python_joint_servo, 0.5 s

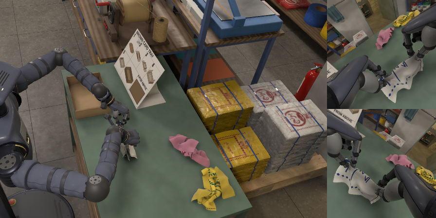R joints 99 39 -105 106 64 -51 72, 569 -68 958, -5 22 -97, 98 20 0, 0, tips 17 35 125, 21 51 126, 8 50 125, -10 42 56, -22 41 51. L joints 89 38 -93 105 61 -58 68, 571 55 960, -4 -22 -97, -98 21 0, 1, tips 15 -36 124, 26 -50 126, 6 -54 126, -10 -43 56, -22 -42 51. Torso joints 667. Base. Camera 226 -1037 2270, 33 62 -72, 93 -36 11
right.servo_j([1.725, 0.674, -1.835, 1.853, 1.119, -0.886, 1.263])
right.gripper.move(0.000)
right.move_thumb(0.017, 0.035, 0.125)
right.move_index(0.021, 0.051, 0.126)
right.move_middle(0.008, 0.050, 0.125)
right.move_ring(-0.010, 0.042, 0.056)
right.move_little(-0.022, 0.041, 0.051)
left.servo_j([1.555, 0.661, -1.615, 1.836, 1.060, -1.014, 1.191])
left.gripper.move(0.001)
left.move_thumb(0.015, -0.036, 0.124)
left.move_index(0.026, -0.050, 0.126)
left.move_middle(0.006, -0.054, 0.126)
left.move_ring(-0.010, -0.043, 0.056)
left.move_little(-0.022, -0.042, 0.051)
torso.move(0.667)
base.move(0.000, 0.000, 0.000)

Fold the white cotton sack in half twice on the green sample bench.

right.servo_j([1.708, 0.698, -1.842, 1.921, 1.058, -0.900, 1.324])
right.move_thumb(0.018, 0.061, 0.115)
right.move_index(0.020, 0.037, 0.120)
right.move_middle(0.006, 0.040, 0.119)
right.move_little(-0.021, 0.041, 0.051)
left.servo_j([1.531, 0.686, -1.622, 1.905, 1.010, -1.026, 1.243])
left.gripper.move(0.000)
left.move_thumb(0.018, -0.060, 0.115)
left.move_index(0.020, -0.037, 0.120)
left.move_middle(0.005, -0.041, 0.119)
left.move_little(-0.021, -0.042, 0.051)
